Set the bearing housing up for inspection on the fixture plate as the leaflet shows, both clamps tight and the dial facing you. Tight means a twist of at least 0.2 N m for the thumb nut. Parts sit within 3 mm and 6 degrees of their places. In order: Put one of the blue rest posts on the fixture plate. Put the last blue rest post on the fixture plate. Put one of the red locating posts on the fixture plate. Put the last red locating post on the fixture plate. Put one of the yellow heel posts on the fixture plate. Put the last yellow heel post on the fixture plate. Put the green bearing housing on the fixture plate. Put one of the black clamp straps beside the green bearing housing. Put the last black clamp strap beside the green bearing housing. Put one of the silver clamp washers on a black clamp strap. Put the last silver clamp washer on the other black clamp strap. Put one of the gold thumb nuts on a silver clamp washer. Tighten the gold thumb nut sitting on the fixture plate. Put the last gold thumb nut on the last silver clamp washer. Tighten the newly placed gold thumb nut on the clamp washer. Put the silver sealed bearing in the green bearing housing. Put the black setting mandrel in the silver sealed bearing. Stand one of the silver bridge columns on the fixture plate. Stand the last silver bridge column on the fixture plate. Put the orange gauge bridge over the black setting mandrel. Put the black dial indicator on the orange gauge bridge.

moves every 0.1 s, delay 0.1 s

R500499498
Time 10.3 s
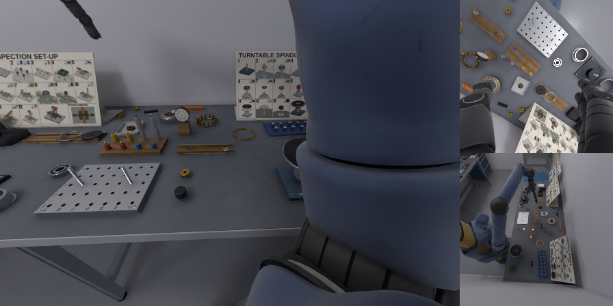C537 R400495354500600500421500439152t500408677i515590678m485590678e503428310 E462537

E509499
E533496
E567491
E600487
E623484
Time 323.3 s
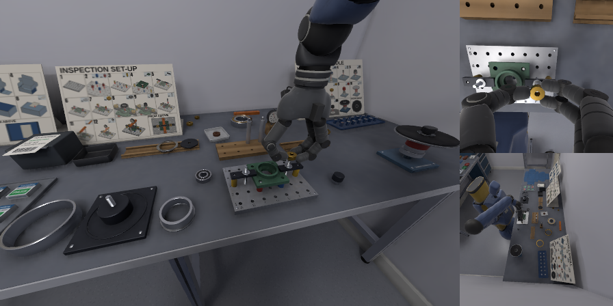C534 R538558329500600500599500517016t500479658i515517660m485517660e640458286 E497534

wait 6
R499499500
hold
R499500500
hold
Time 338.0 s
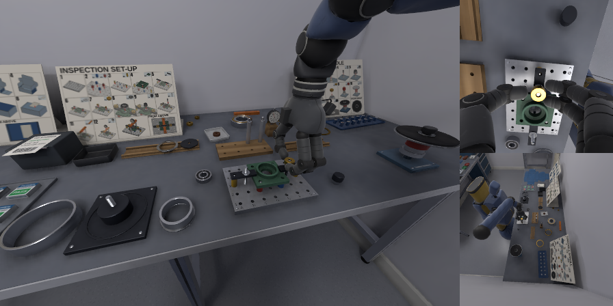C534 R539563331500600500533500405028t500474658i515524660m485524660e644469298 E497534

R498498499500451500500
R499499498500451500500e502500497
R499499498500451500500
R499498498500451500500e503501497
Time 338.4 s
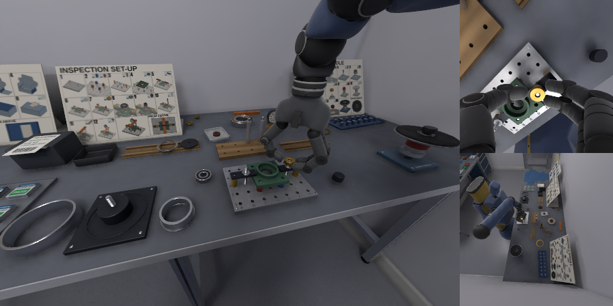C534 R539563331500600500587500451028t500474658i515524660m485524660e643468298 E497534

R498499498500451500500
R498499497500451500500e503501497
R499499498500451500500
R500498498500451500500e504500496
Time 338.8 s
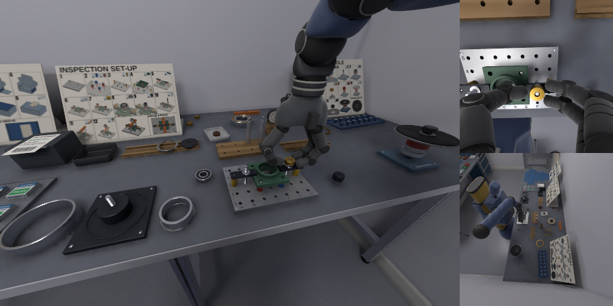C534 R538563330500600500599500512028t500474658i515524660m485524660e643467297 E497534

R500499498500451500500
R500499498500451500500e504501497
R500499499500451500500
R501498499500451500500e505501497
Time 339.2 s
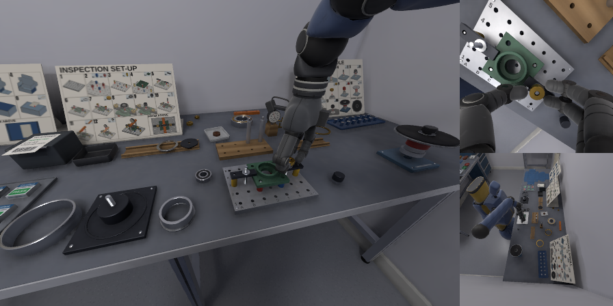C534 R539563329500600500560500580028t500474658i515524660m485524660e643466296 E497534

R501499499500460500500
R500499499500478500500
R499499499
hold
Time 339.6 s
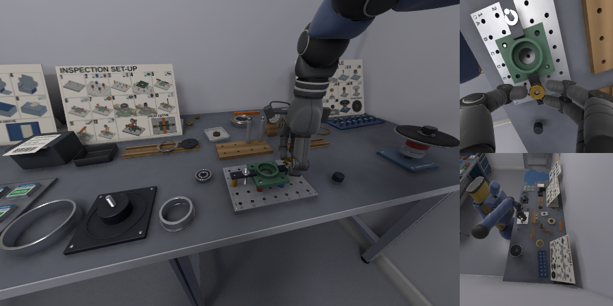C534 R539563329500600500518500598028t500474658i515524660m485524660e644467296 E497534

hold
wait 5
R498498499
R497498499t500505500i500496500m500496500
Rt500506500i500495500m500495500
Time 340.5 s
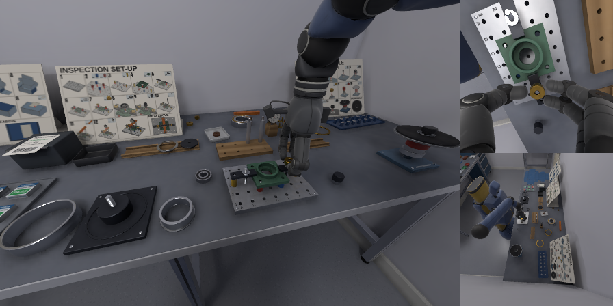C534 R539563329500600500518500598028t500474658i515524660m485524660e644467296 E497534

Ri500495500m500495500
Rt500499500i500495500m500495500
Ri500495500m500495500
Ri500495500m500500499
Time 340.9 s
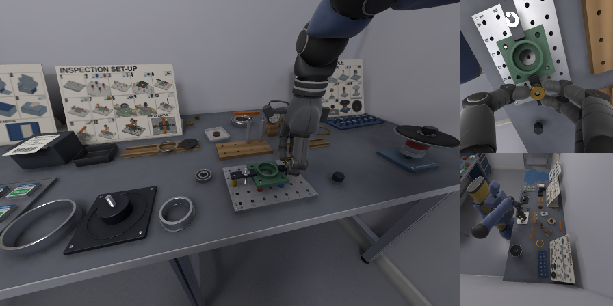C534 R539563329500600500518500598018t500478659i515519660m485519660e643466296 E497534

Rt500502499i500499499m500498499
Rt500505498i500498498m500496498
Rt500508497i500496497m500494497
Rt500504498i500497498m500496498
Rt500505498i500496498m500495498
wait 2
R498499499500519500500e502501498
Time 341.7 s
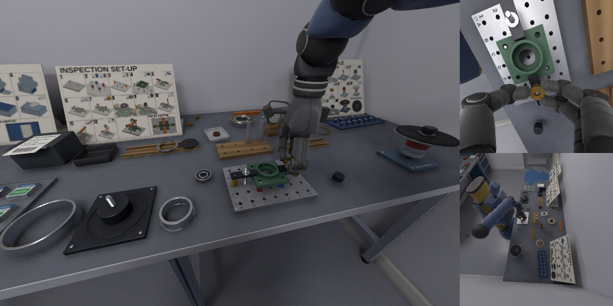C534 R539563329500600500518500598015t500479658i515517660m485517660e643466296 E497534

R498499499500539500500
R497499500500547500500e502503501
R497499500500548500500t500505498i500495499m500494498
R497499500501549500500t500506497i500495498m500494497e502502502
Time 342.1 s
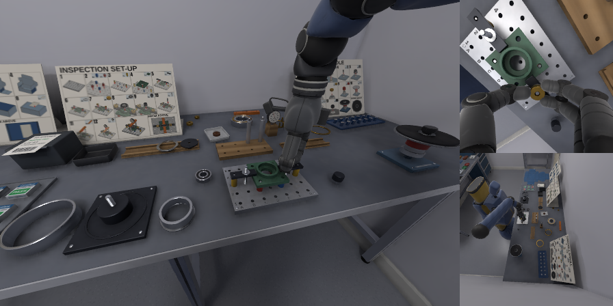C534 R538563329500600500551500586015t500479658i515517659m485517660e643466296 E497534

R498499500501550500500i500494498m500493497
R498499500500550500500e501502502
R498499500499550500500
R498498500500550500500e501503502
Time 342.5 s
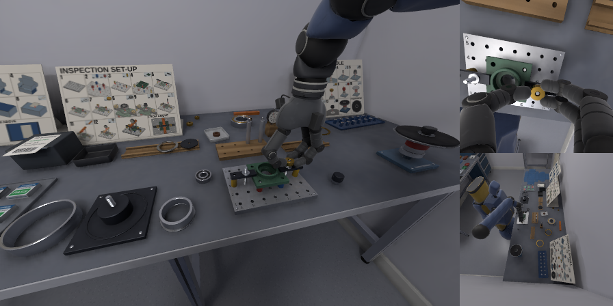C534 R538563330500600500597500522015t500480658i515516660m485517660e643467297 E497534

R498499500500550499500
R498499500500550499500e501503501
R498499501500550500500
R499498501500550500500e503503500
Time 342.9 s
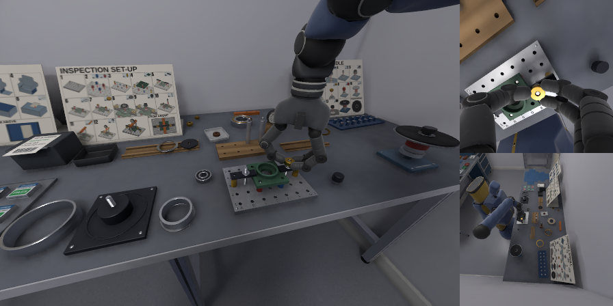C534 R538563330500600500588500452014t500480658i515516660m485517660e643468298 E497534

R499499501500549500500
R499499500500550500500e502502501
R499498500500550500500
R499498500500550499500e502503500
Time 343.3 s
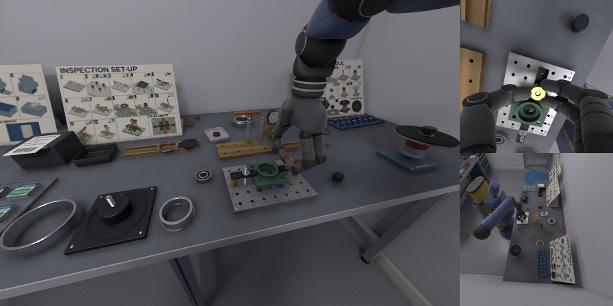C534 R539563331500600500533500406014t500480658i515517660m485517660e644468298 E497534

R500499500500550499500
R500498500500550500500e503504500
R500499500500550500500
R500499499500550500500e504503500
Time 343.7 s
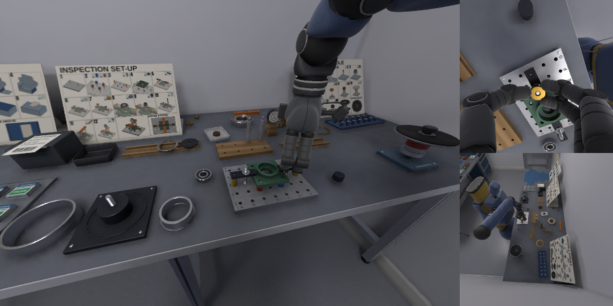C534 R539563331500600500462500408014t500480658i515517660m485517660e644469298 E497534

R500499500500550500500
R500499499500549500500e503503500
R499499499500548500500
R499499499500548500500e502503500
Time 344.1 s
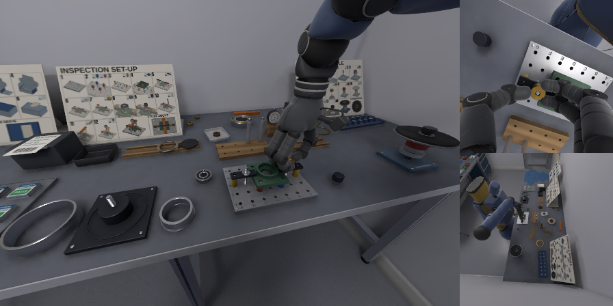C534 R539563330500600500410500456014t500480658i515517660m485517660e645470299 E497534

R500499499500548500500
R499499499500548500500e502503500
R499500499499547500500
R499499499499548500500e502503501
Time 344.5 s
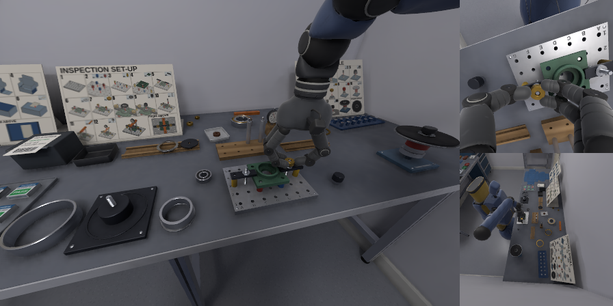C534 R539563330500600500403500524014t500480658i515516660m485517660e645470299 E497534

R499500499500548500500
R499500499500548500500e502503500
R499500499500546500500
R499499499500532500500
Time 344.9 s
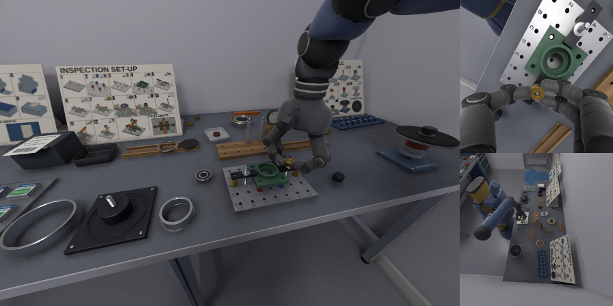C534 R539563329500600500434500575014t500480658i515516660m485516660e645471299 E497534

R499499499500514500500
hold
hold
hold
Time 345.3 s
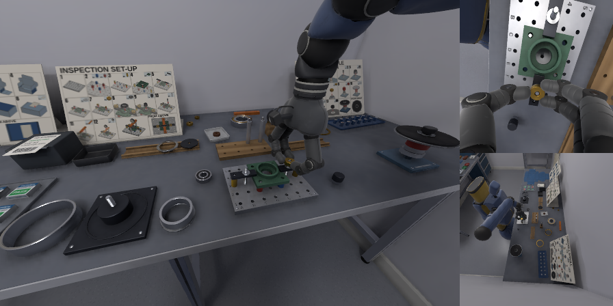C534 R539563329500600500467500594014t500479658i515516660m485516660e645471300 E497534

Rt500504499i500496498m500495497
Ri500497498
Ri500497499
hold
Rt500504499m500496498
Rt500502499i500499499m500498499
Rt500499500i500500499m500501500
Rt500498500i500502500m500502500
Rt500497500i500503500m500503500
Rt500496500i500504500m500504500
hold
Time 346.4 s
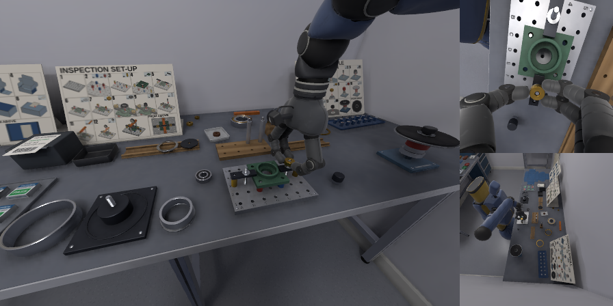C534 R539563329500600500466500594020t500476658i515519660m485519660e645471300 E497534

Rt500499500
Ri500503500m500502500
Rm500502500
hold
R500499499500486500500
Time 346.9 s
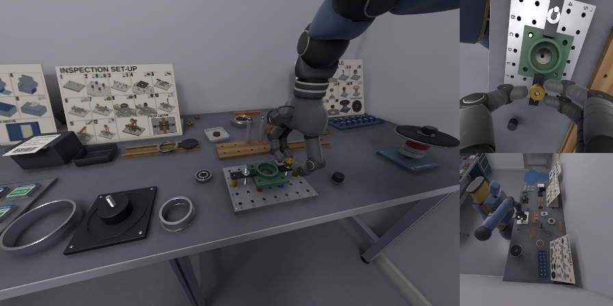C534 R539563329500600500466500594026t500475658i515523660m485523660e645471300 E497534

R500499500500466500500e502501497
R500499500500454500500
R499498500500452500500e501500498
R499499500500452500500
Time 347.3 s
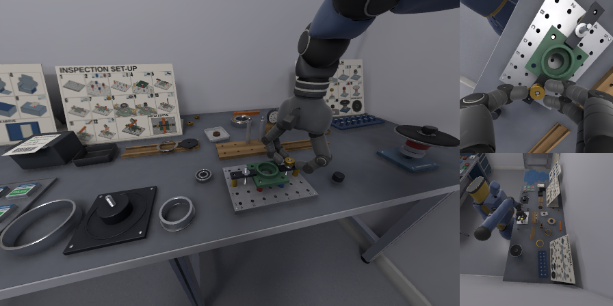C534 R539563330500600500426500567026t500475658i515523660m485523660e645471299 E497534

R499499500500451500500e501500498
R500499500500451500500
R500499500500452500500
R499499500501451500500e501500499
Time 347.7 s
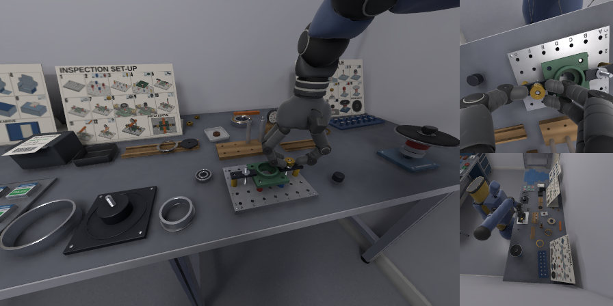C534 R539563330500600499401500511026t500475658i515523660m485523660e645470299 E497534

R498499501501451500500
R498498500500451500500e500499498
R498499500500452500500
R498498499500452500500e500500498
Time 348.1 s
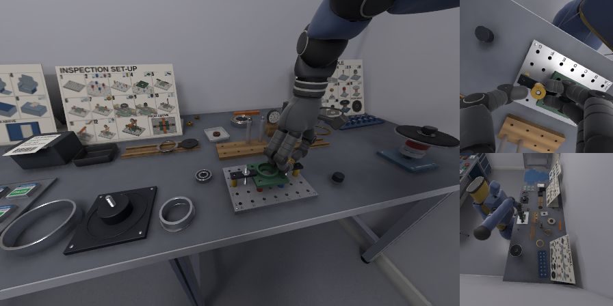C534 R539563331500600499423499436026t500475658i515523660m485523660e645470299 E497534

R498498499501451500500
R498498499501451500500e500499499
R498499499500451500500
R498499499500452500500e500499499
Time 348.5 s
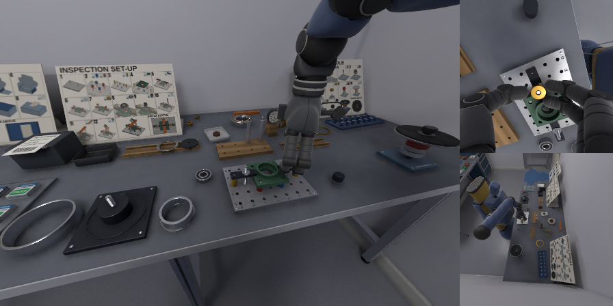C534 R539563331500600500484500401026t500475658i515523660m485523660e644469298 E497534

R498499499500452500500
R498499498501452500500e501500497
R498499498501451500500
R498499498500451500500e501500498
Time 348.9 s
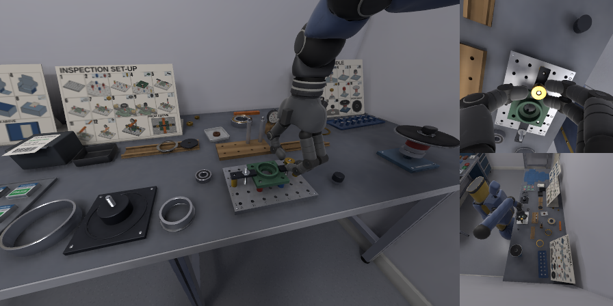C534 R538563331500600500552500415026t500475658i515523660m485523660e643468298 E497534

R498498498500451500500
R499498498500451500500e502500498
R499499498500451500500
R499499498500452500500e502501498
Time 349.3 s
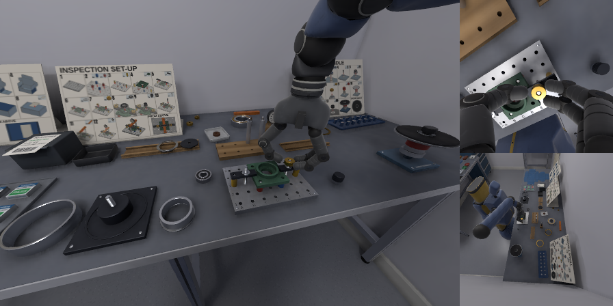C534 R538563330500600500596500471026t500475658i515523660m485523660e643467298 E497534

R499499498500452500500
R499499498500451500500e503500496
R500499498500451500500
R500499498500452500500e504501497
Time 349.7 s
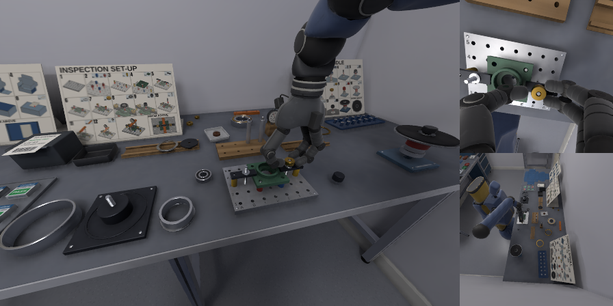C534 R538563330500600500591500541026t500475658i515523660m485523660e643467297 E497534

R500498498500452500500
R500498499500451500500e503501497
R500499499500451500500
R500499499500462500500
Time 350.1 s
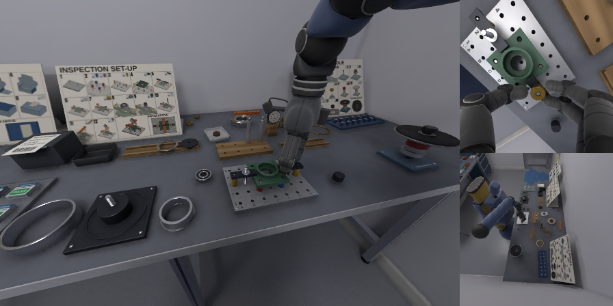C534 R538563329500600500550500586026t500475658i515523660m485523660e643466296 E497534

R499499499500481500500
Re503500498
hold
hold
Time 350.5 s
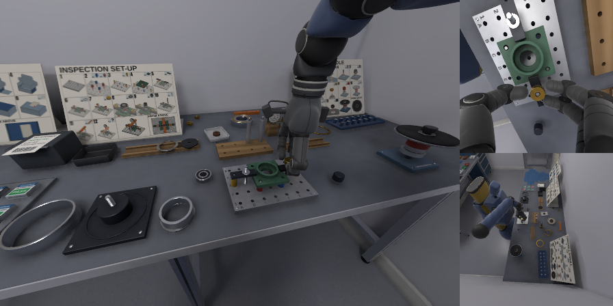C534 R538563329500600500517500598026t500475658i515523660m485523660e643466296 E497534

hold
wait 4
R500499499
R501499500t500505500i500496500m500496500
Rt500506500i500495500m500495500
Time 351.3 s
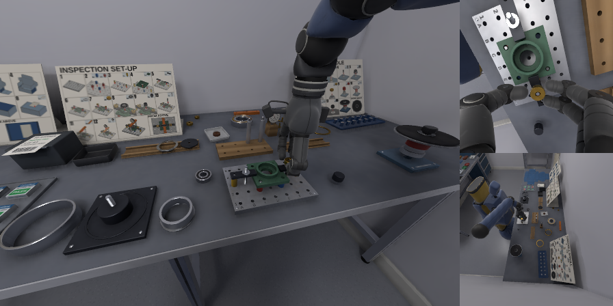C534 R538563329500600500518500598026t500475658i515523660m485523660e643466296 E497534

Rm500495500
Rt500499500i500495500m500495500
Ri500495500m500495500
Ri500499500m500501500
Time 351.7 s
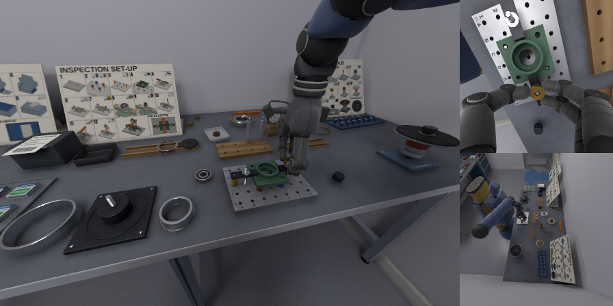C534 R539563329500600500518500598018t500478659i515518660m485518660e643466296 E497534

Rt500503499i500500499m500499499
Rt500506498i500498499m500497498
Rt500507497i500497498m500495498
Rt500504498m500496498
R499498499t500505498i500496498m500495498
hold
Ri500496499
R499498499500503500500
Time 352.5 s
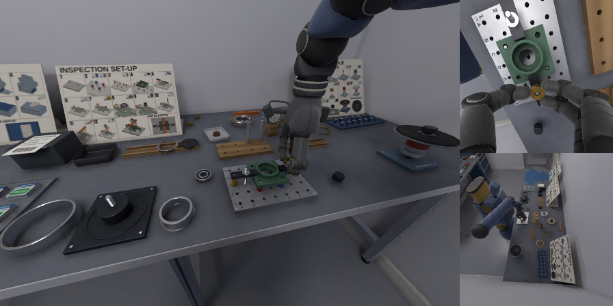C534 R539563329500600500518500598015t500479658i515517659m485517660e643466296 E497534

R499498499500520500500
R498498500500539500500e502502501
R498498500501548500500i500496498
R498498500501550500500t500506497i500495498m500495498e502502501
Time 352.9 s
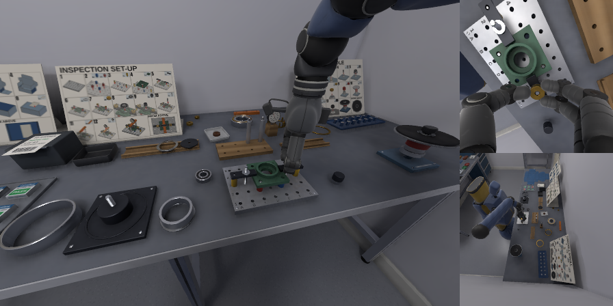C534 R538563329500600499545501589015t500479658i515517660m485517660e643467296 E497534

R498499500500550500500t500507496i500495497m500494497
R498498500500550500500e501503501
R499498501500550500500t500507497
R499498500500550500500e502503501
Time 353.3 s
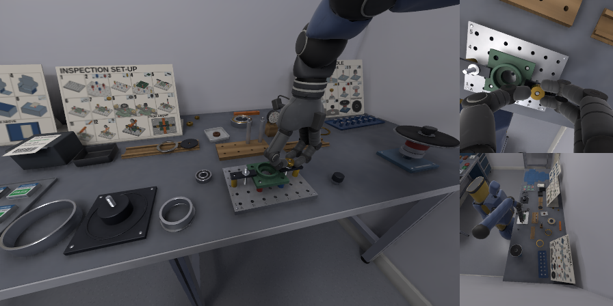C534 R538563330500600500593500536015t500479658i515516660m485517660e643467297 E497534

R499499501500550500500
R498499501500549500500e501502501
R499499501500549500500
R499498501500550500500e502503501
